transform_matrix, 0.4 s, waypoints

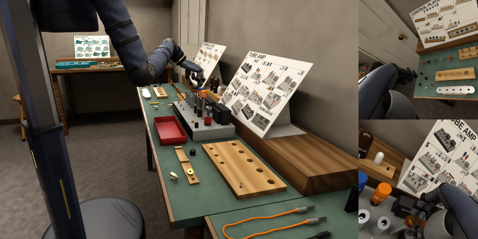R 517 -231 180, 8 -6 -99, 73 -68 10, 9, tips 9 35 123, 25 59 126, 6 57 124, -10 42 57, -22 42 51. L 458 330 454, 0 0 -100, -100 0 0, 96, tips 15 12 123, 21 -106 124, 4 -106 125, -13 -107 122, -28 -104 102. Base. Camera -291 -956 450, 64 66 -38, 72 -69 0
right matrix: 0.683 0.726 0.082 0.517 0.731 -0.680 -0.063 -0.231 0.010 0.103 -0.995 0.180; gripper: 0.009; thumb: 0.009 0.035 0.123; index: 0.025 0.059 0.126; middle: 0.006 0.057 0.124; ring: -0.010 0.042 0.057; little: -0.022 0.042 0.051
left matrix: 0.000 -1.000 0.000 0.458 -1.000 0.000 0.001 0.330 -0.001 0.000 -1.000 0.454; gripper: 0.096; thumb: 0.015 0.012 0.123; index: 0.021 -0.106 0.124; middle: 0.004 -0.106 0.125; ring: -0.013 -0.107 0.122; little: -0.028 -0.104 0.102
base: 0.000 0.000 0.000

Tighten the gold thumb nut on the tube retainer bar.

right matrix: 0.985 0.171 0.020 0.517 0.173 -0.980 -0.102 -0.229 0.002 0.104 -0.995 0.181; gripper: 0.000; thumb: 0.010 0.037 0.122; index: 0.024 0.058 0.125; ring: -0.011 0.042 0.056
left matrix: 0.000 -1.000 0.000 0.459 -1.000 0.000 0.000 0.330 0.000 0.000 -1.000 0.454
